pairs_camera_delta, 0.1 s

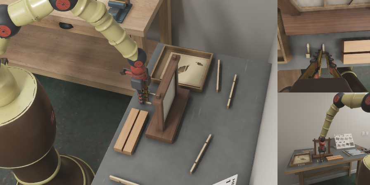R 19 32 1709, 9 63 77, -36 74 -57, 14. Camera 1355, -9 -63 -77

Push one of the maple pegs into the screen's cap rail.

position x=+0 y=-2 z=-2 grip=-3
